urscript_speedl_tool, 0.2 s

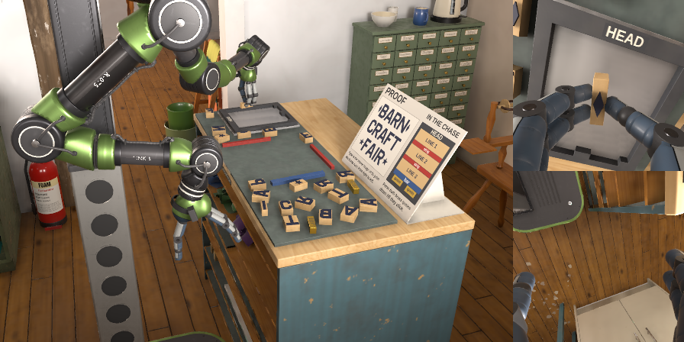R -123 780 1108, 27 96 5, 95 -27 18, 126, tips 0 -75 146, 12 74 147, -12 74 147. L -41 775 2051, -1 100 -1, -51 1 86, 9, tips 0 14 144, 12 -13 146, -12 -13 146. Base. Camera 876, 0 47 89, 100 1 0

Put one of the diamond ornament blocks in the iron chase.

speedl(in_tool([0.002, 0.000, -0.001, 0.00, 0.00, 0.00]), a=5) # right
rq_move(0) # right
set_thumb([0.000, 0.000, 0.000]) # right
set_index([0.000, 0.000, 0.000]) # right
set_middle([0.000, 0.000, 0.000]) # right
speedl(in_tool([0.012, 0.219, 0.028, 0.01, 0.00, 0.44]), a=5) # left
rq_move(255) # left
set_thumb([0.000, 0.000, 0.000]) # left
set_index([0.000, 0.000, 0.000]) # left
set_middle([0.000, 0.000, 0.000]) # left
set_base([0.000, 0.000, 0.00])
